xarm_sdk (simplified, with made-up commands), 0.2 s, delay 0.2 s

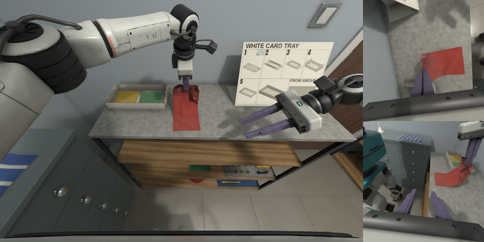R 417 -227 1010, 1 79 -61, 100 -1 -1, 50. L 635 -21 1033, 31 -6 -95, -95 1 -32, 2. Base. Head 0 49. Camera 148 0 1352, 66 0 -75, 0 -100 0
right.set_servo_cartesian([416.5, -226.6, 1009.7, -179.2, -52.2, 88.6])
right.set_gripper_position(330)
left.set_servo_cartesian([634.7, -21.0, 1032.7, -161.6, -2.9, -91.6])
left.set_gripper_position(15)
base.move(0.0, 0.0, 0.0)
head.move(0.0, 48.6)

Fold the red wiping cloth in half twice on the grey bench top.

right.set_servo_cartesian([416.5, -226.6, 1009.8, -179.2, -52.1, 88.6])
left.set_servo_cartesian([610.1, -23.3, 1013.1, -172.1, -2.7, -91.0])
left.set_gripper_position(1)
